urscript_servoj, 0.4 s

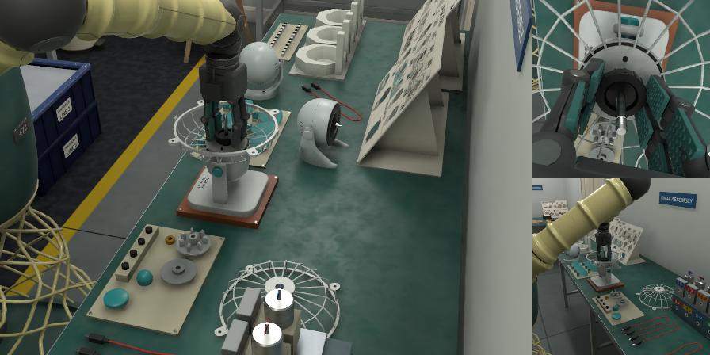R joints 127 18 61 113 119 65 4, 604 73 162, 0 0 -100, 96 -27 0, 44. Torso joints 529. Base. Camera 858 -1042 844, -13 81 -57, 99 15 -1
servoj([2.2198, 0.3190, 1.0632, 1.9643, 2.0802, 1.1294, 0.0687])
rq_move(156)
set_torso([0.529])
set_base([0.000, 0.000, 0.0000])

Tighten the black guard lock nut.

servoj([2.2492, 0.3038, 1.0289, 1.9636, 2.1157, 1.0965, 0.2922])
rq_move(178)
